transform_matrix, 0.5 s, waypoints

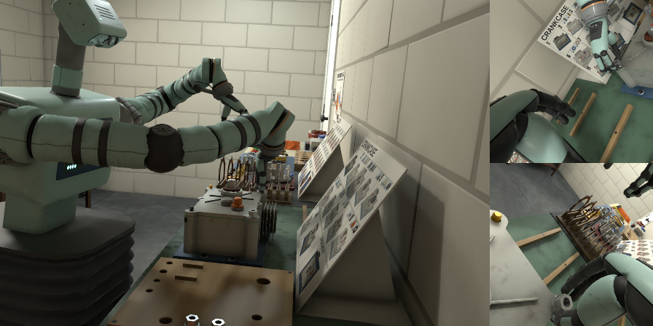R 496 193 981, 1 -1 -100, -33 94 -1, 20, tips 13 23 104, 18 54 105, 3 56 105. L 365 362 1093, 0 0 -100, -98 19 -1, 66, tips 13 0 105, 20 -79 106, 5 -78 105. Camera 741 -872 1241, -26 95 -18, 96 28 6
right matrix: -0.945 -0.327 0.009 0.496 -0.327 0.945 -0.006 0.193 -0.006 -0.009 -1.000 0.981; gripper: 0.020; thumb: 0.013 0.023 0.104; index: 0.018 0.054 0.105; middle: 0.003 0.056 0.105
left matrix: -0.194 -0.981 0.005 0.365 -0.981 0.194 -0.003 0.362 0.002 -0.005 -1.000 1.093; gripper: 0.066; thumb: 0.013 0.000 0.105; index: 0.020 -0.079 0.106; middle: 0.005 -0.078 0.105

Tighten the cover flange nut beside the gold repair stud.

right matrix: -0.951 -0.310 0.009 0.496 -0.310 0.951 -0.007 0.192 -0.006 -0.009 -1.000 0.981; gripper: 0.015; thumb: 0.012 0.022 0.104; index: 0.018 0.050 0.105; middle: 0.003 0.049 0.105
left matrix: -0.194 -0.981 0.005 0.365 -0.981 0.194 -0.002 0.361 0.001 -0.005 -1.000 1.093; middle: 0.006 -0.079 0.105
